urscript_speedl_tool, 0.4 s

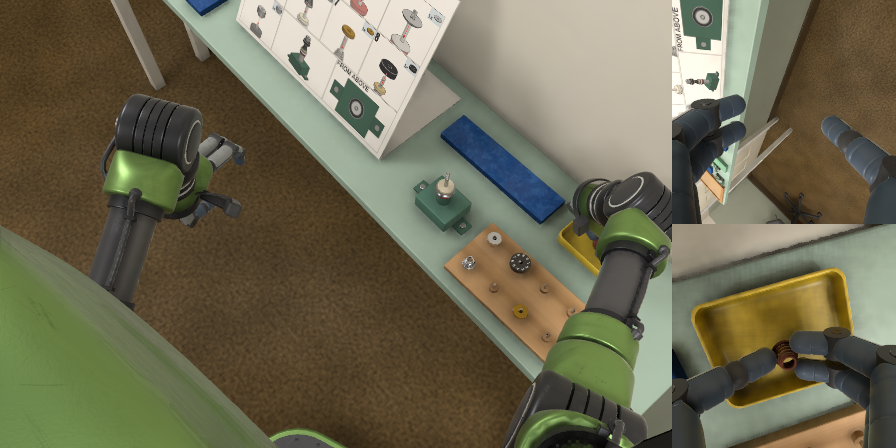R 349 966 432, 24 97 0, 48 -12 -87, 10, tips 0 -14 129, 12 13 130, -12 14 131. L -213 821 481, 20 82 53, -48 56 -68, 60, tips 0 39 146, 12 -38 146, -12 -38 146. Base. Camera 1867, -5 89 44, 100 6 0

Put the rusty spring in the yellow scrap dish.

speedl(in_tool([-0.004, -0.002, 0.015, 0.00, 0.00, 0.00]), a=5) # right
rq_move(255) # right
set_thumb([0.000, 0.000, 0.000]) # right
set_index([0.000, 0.000, 0.000]) # right
set_middle([0.000, 0.000, 0.000]) # right
speedl(in_tool([0.000, 0.000, 0.000, 0.00, 0.00, 0.00]), a=5) # left
rq_move(133) # left
set_thumb([0.000, 0.000, 0.000]) # left
set_index([0.000, 0.000, 0.000]) # left
set_middle([0.000, 0.000, 0.000]) # left
set_base([0.000, 0.000, 0.000])
